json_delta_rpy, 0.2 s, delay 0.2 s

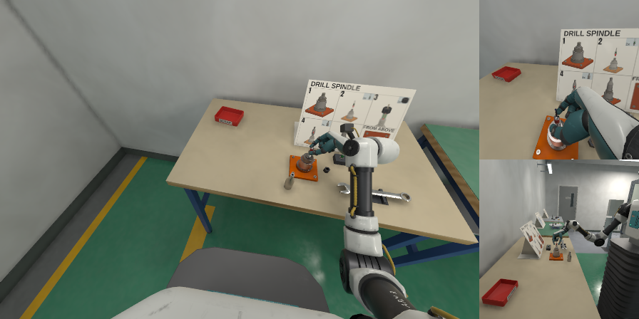R 564 -211 131, 10 60 -79, 99 -17 0, 12, tips 15 28 124, 15 65 126, 6 43 74, -10 40 66, -22 39 59. Base. Camera 74 7 628, 62 9 -78, 14 -99 0

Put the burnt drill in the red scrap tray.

{"arm": {"grip": 0.03, "thumb": {"thumb_x": 0.0, "thumb_y": 1.1, "thumb_z": 0.0}, "index": {"index_x": 1.0, "index_y": -2.3, "index_z": 0.2}}}
